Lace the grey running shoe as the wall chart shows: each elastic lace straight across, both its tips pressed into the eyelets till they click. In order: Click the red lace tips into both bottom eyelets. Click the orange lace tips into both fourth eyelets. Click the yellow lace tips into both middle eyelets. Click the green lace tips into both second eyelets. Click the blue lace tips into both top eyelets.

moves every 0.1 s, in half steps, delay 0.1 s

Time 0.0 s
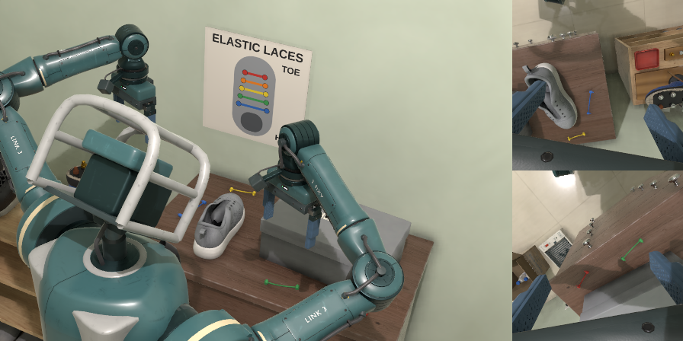C533 R530711526500600499433501574110e562689466 L442697594500600501432499574110e378663560

hold
R500494500 L500494500
R500480500e500480500 L500480500e500482500
R500464500e500464500 L500464500e500464500
R500454500e500454500 L500454500e500454500
R500454500e500456500 L500454500e501454498
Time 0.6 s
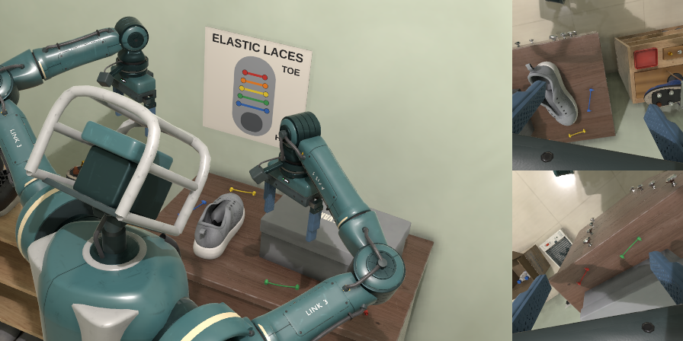C533 R531705526500600499433501574110e562683466 L442691594500600501432499574110e378656560

R500458500e500458500 L500458500e500458500
R498474499e502470499 L500474500e498470501
hold
hold
R502500501
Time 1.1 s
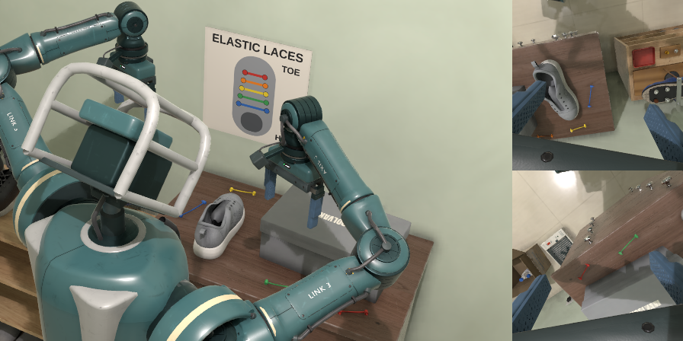C533 R530699526500600499433501574110e562677466 L442685594500600501432499574110e378650560

hold
hold
B503500500
B515502501
B531504503
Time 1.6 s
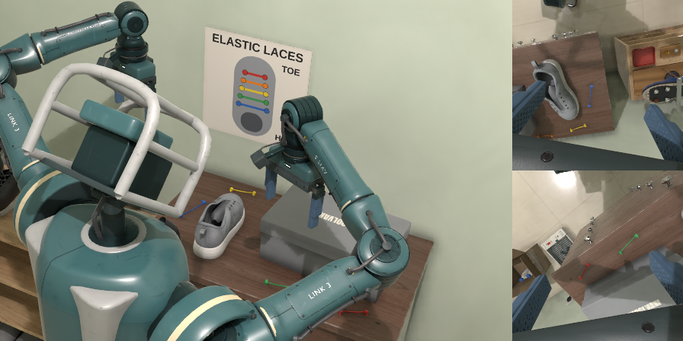C533 R531699527501600499433501574110e563676468 L442684595500600501432499573110e379650561

B545506504
B552506505
B551506505
B543505504
B529503502
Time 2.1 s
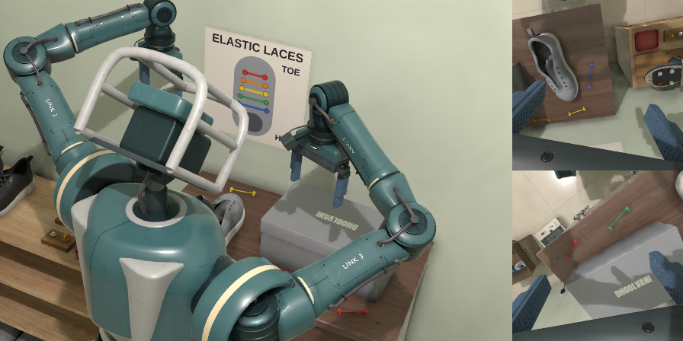C533 R547699548500600499431501573110e579676489 L457685615500600500431499572110e394650579

hold
hold
hold
hold
hold
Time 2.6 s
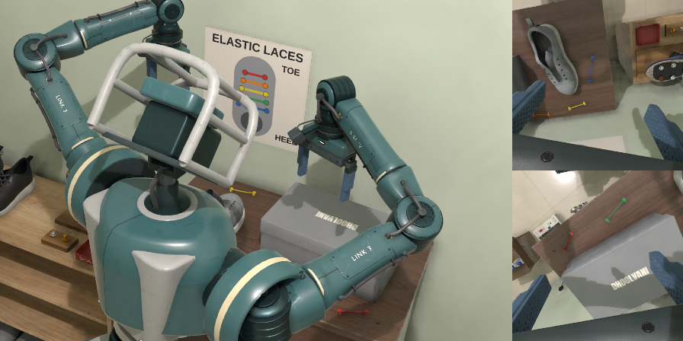C533 R548699550500600499431501573110e581676491 L458685616500600501431499572110e395650581

hold
hold
hold
hold
R502508499499502502460 L508506508500506492460
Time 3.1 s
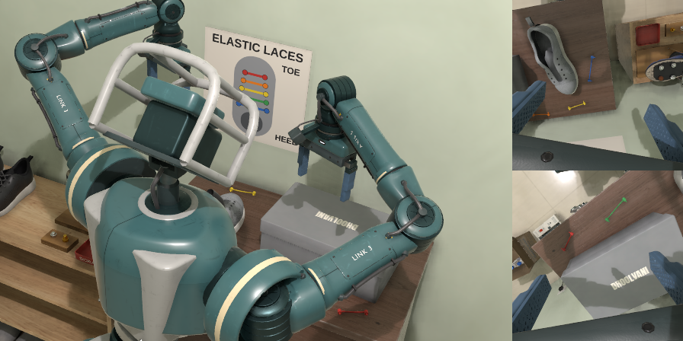C533 R549699550500600499431501573110e581676491 L458685616500600501431499572110e395650581

R505518495499504504460e507500487 L517514515503512482460
R508528492497508505460e512496478 L527520524504518470460
R511536489497510505460e513492474 L535524530506524460460
R510546484496512507460e517496467 L548524538512532447460
R511556480495516509460e519498461 L559524543516536438460
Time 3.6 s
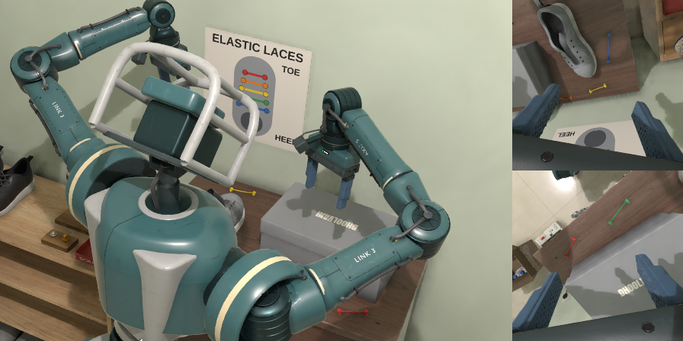C533 R551707547496600497437500577073e584676485 L466690623530595503448514584071e390665587

R513564474494518509460e520512464 L570514548525536430460
R514568473491522510460e521530468 L575504551532534426461
R510572470491524510500 L574492549543530424500
R508572469492526508500 L571482546549524424500
R506570469492530506500 L565472542558516429500e532646504
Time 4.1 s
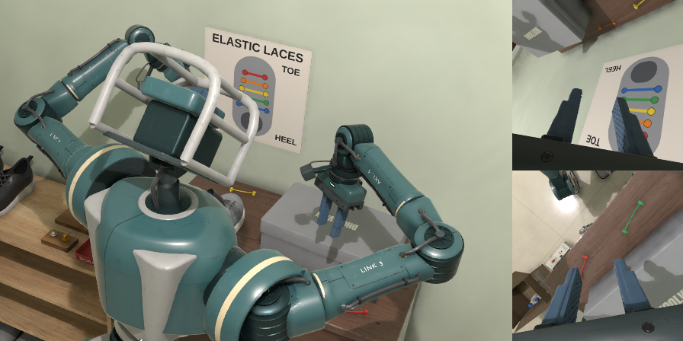C533 R553725540486599491454501589028e589683476 L485691636584554511484505599026e389703593

R506566470493534504500 L556464538564508436500e538624496
R505562472493536502500 L545458533573498445500e544610491
R504556476493536502500 L538454527578490455500
R503550480494536500500 L528452520583482466500
R503542482496536499500 L520450511585474477500
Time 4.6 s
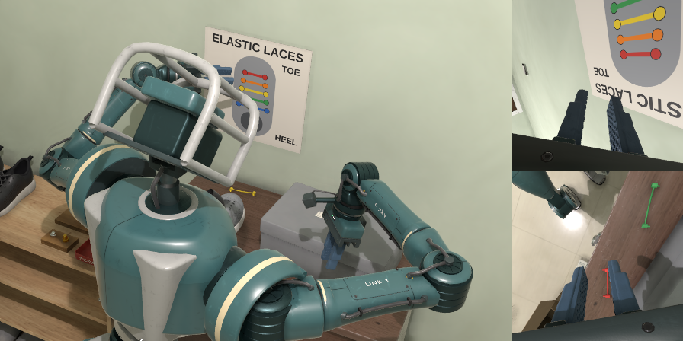C533 R555741533481598491484506599024e592691468 L497680644596497529474449582023e400729592

R504536486496538499500 L513448506585468485500
R503534488496538499500 L509448498585464493500
R505532491497538497500 L508448494584462502500
R504528493499538496500 L507448487583460506500
R505526495499538496500 L507446481583458506500
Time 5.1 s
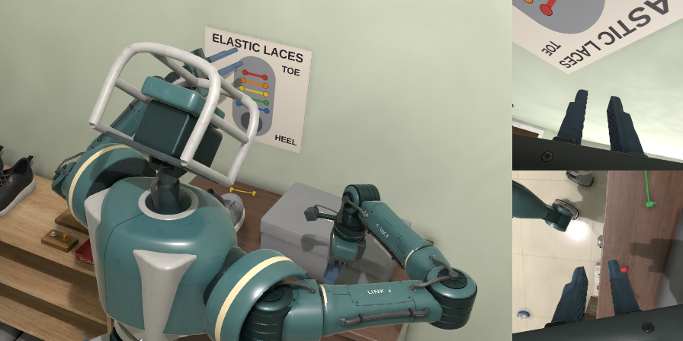C533 R555750530480598495519509598024e593695463 L499666644583464543456411513023e406735591

R505524497499536496500 L509444475581458505500
R506522500499536496500 L513446466582460503500
R508520500499538496500 L520450456583464499500
R508518502501538498500 L530460442586470496500
R508516502501536498500 L542474426589480493500
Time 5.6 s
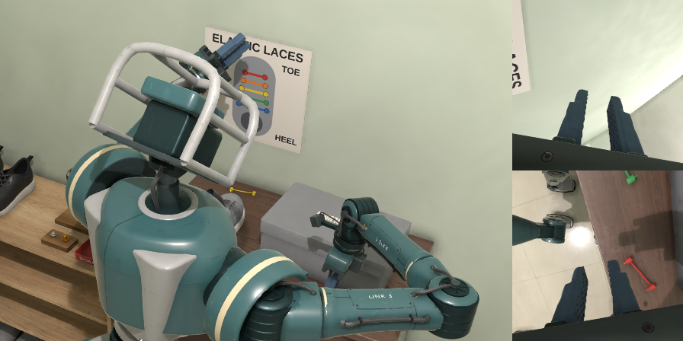C533 R557756530483599501551508585024e594697460 L504652633570435530466433434023e416739593

R508514502501536496500 L554500405590496489500
R509514505501538496500 L565530387587510490500e514470524
R509514506503538497500 L570564378580526494500e515464529
R511512507503538497500 L566590375572538501500
R511510507503536497500 L558608383562546508500
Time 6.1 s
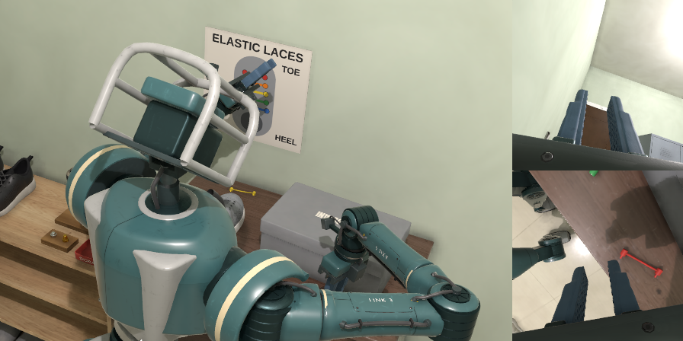C533 R559759531487599507578505563024e594698458 L521663604563430468452498412023e422732599

R511510507502536499500 L547616393554548514500
R509510506504538499500 L534622402549550519500
R511508507505538497500 L522626411546552523500
R511506507505538497500 L511628418543552526500e550480513
R512506509506536500500 L503628428542552528500e551480511
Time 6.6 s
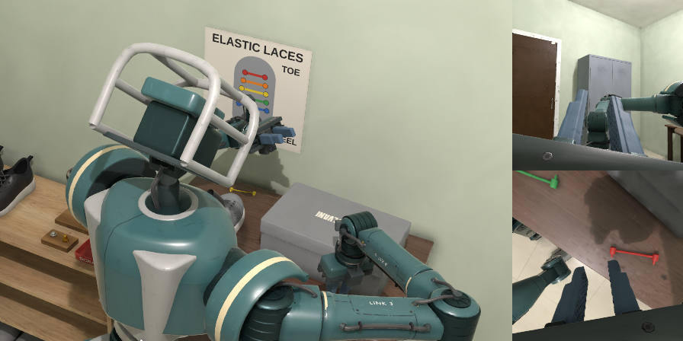C533 R561761533493599514594502533024e594700457 L529695579544464418417519447023e434728603

R510506509506534500500 L489622441538550529500e550486507
R511506507506530500500 L481612454535548530500e548488505
R507504506504526499500 L476594467530542527500e541488503
R507504506504522501500 L477576477525534523500
R505502505504516501500 L479556486520526520500
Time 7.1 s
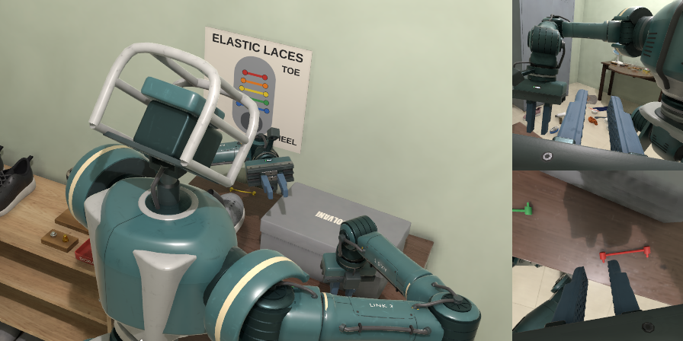C533 R564763535497598520600501507024e594701456 L525722568511498401401506488023e445725604

R503502503502510501500 L483538493515518514500
R500500500 L490520497508510508500
R500500500
hold
hold
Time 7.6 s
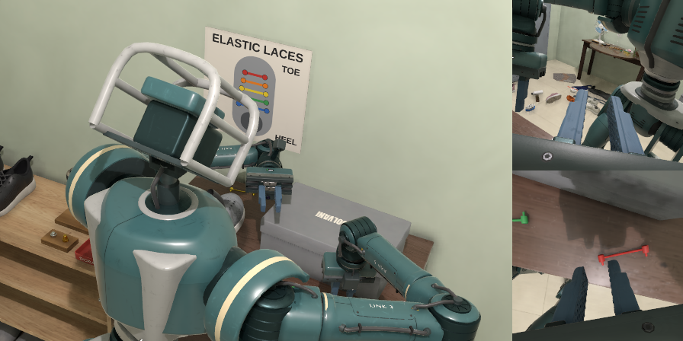C533 R564763536498598521600501503024e594701456 L523727567503506400400499497023e448725604

R500502500500500500497
R502508501
R501518502
R501528502
R503536505
R505540503
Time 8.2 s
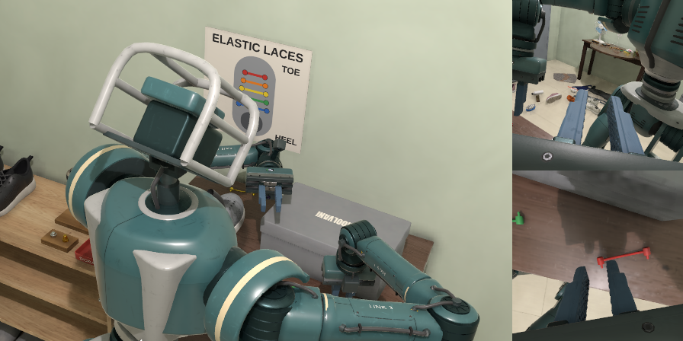C533 R564768536498598521600502503021e594704456 L523727567503506400400499497023e448725604

R503536503501500498503
R501528502
R499518502500500500496
R500512500
R500506500
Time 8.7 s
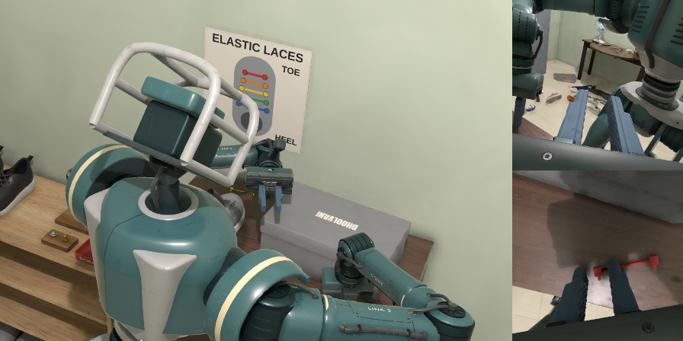C533 R565775537498598521600501503019e593707457 L523727567503506400400499497023e448725604

hold
hold
R499500502500502500497
hold
R500500500500500500497
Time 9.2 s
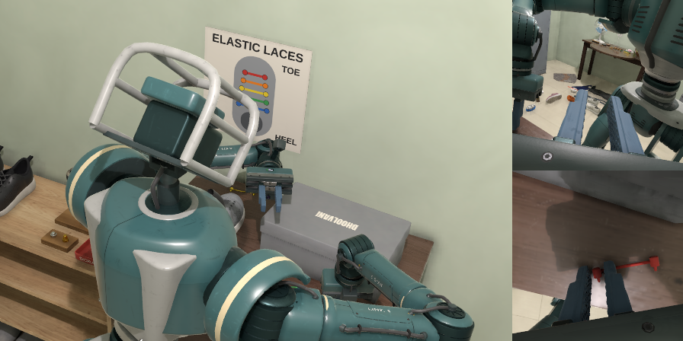C533 R565776537498598521600501502016e593707458 L523727567503506400400499497023e448725604

hold
R500500500500500500497
hold
R500500500500500500497
hold
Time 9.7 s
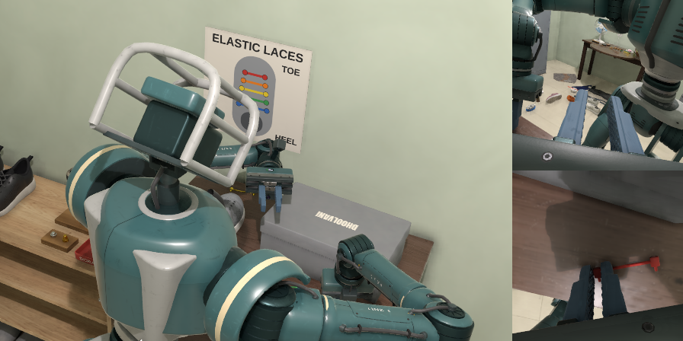C533 R565776537498598521600501502008e593707457 L523727567503506400400499497023e448725604

hold
hold
R502498501
R502496501
R506490502
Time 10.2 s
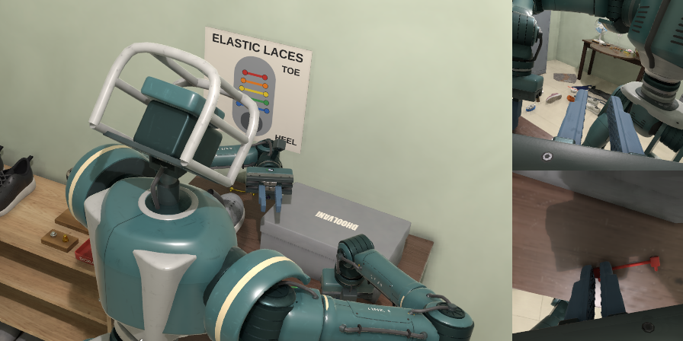C533 R565775537498598521600501502008e593707457 L523727567503506400400499497023e448725604

R508482500
R515472500
R521466499
R529464501
R532464502
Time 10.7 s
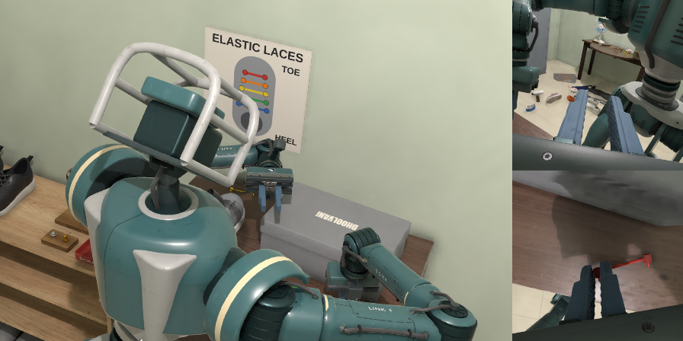C533 R569769537498598521600501502008e594704455 L523727567503506400400499497023e448725604

R535466501
R535468499
R531470502
R522470504500498500500e502482494
R509464505500496500500e501478504
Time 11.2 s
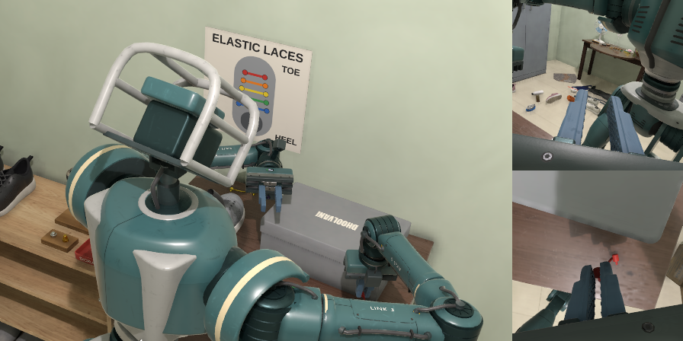C533 R577760537498598521600501503008e594700453 L523727567503506400400499497023e448724604

R492458506500494500500
R470454511498490499500
R452448516498486499500
R439446521498482499500
R432446523498480499500
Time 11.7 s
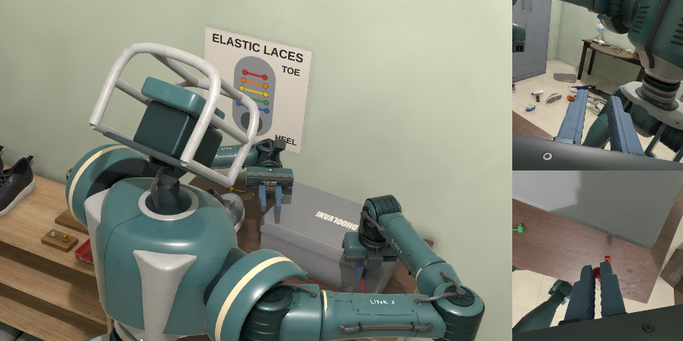C533 R571748540497598520599501512008e594694459 L523727567503506400400499497023e448725604

R429444525496480499500
R427444526496480499500
R425446526498480499500
R425446524498480499500
R428446522498480499500
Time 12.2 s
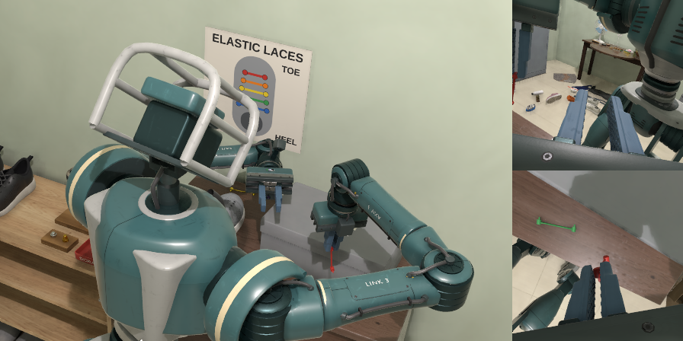C533 R552734547494598517596500530008e590686474 L523727567503506400400499497023e448725604

R426446522498480501500e472458557
R426446522498480501500e468460558
R428446522498480499500
R432448521498480499500
R441452519498484499500
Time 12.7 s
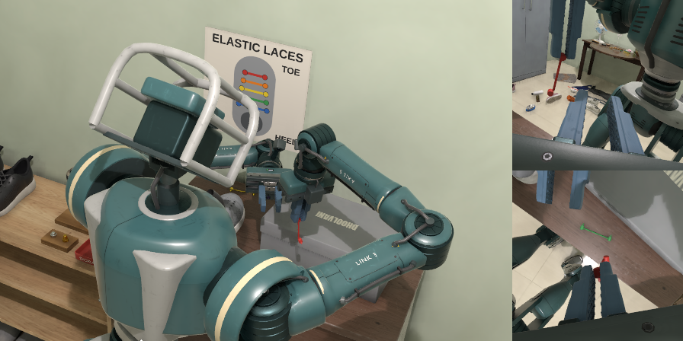C533 R533719552492599513588501547008e582677489 L523727567503506400400499497023e448725604

R452464516498488499500
R466474512498490499500
R480484507500494500500
R491492504
R496498501500498500500
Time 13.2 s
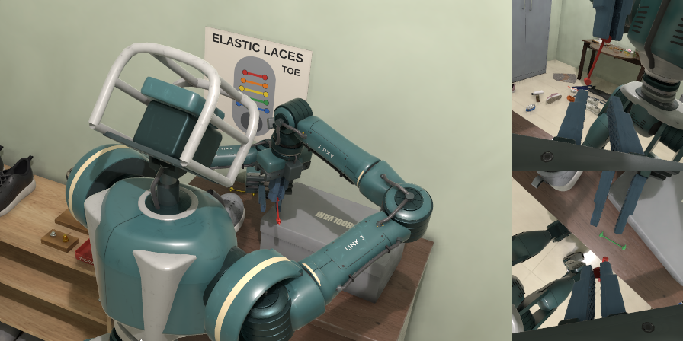C533 R523712555491599511584501554008e577673495 L523727567503506400400499497023e448725604

hold
hold
hold
hold
hold
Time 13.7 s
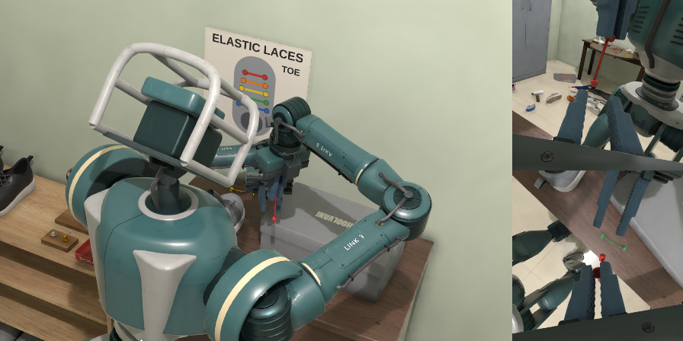C533 R523712555491599511583501555008e577673495 L523727567503506400400499497023e448725604

hold
hold
hold
hold
hold
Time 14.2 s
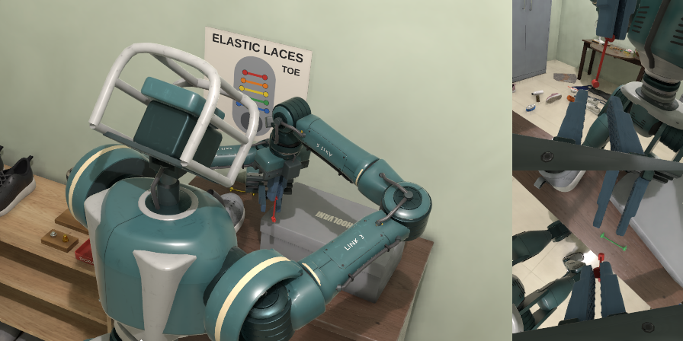C533 R523712555491599511583501555008e577673495 L523727567503506400400499497023e448725604

hold
hold
hold
hold
hold
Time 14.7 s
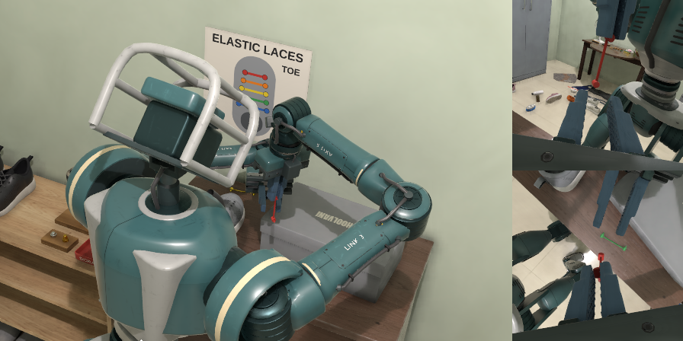C533 R523712555491599511583501555008e577673495 L523727567503506400400499497023e448725604

hold
hold
hold
hold
hold
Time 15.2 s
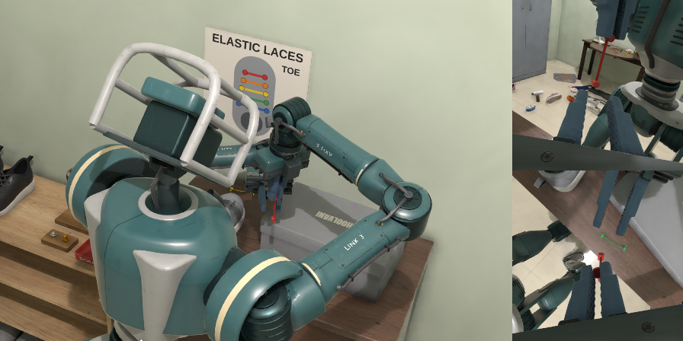C533 R523712555491599511583501555008e577673495 L523727567503506400400499497023e448725604

hold
hold
L499500498500498500497
L499500496500496500507
L499500487500488500500
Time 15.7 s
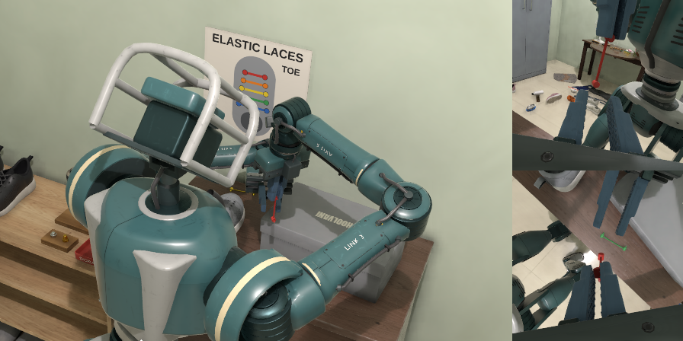C533 R523712555491599511583501555008e577673495 L523727566504506400400499496020e447725604

L501500480501480498500
L501502473501474498500
L501502471500474500500
L503502472498480499503
L504502476498486499500
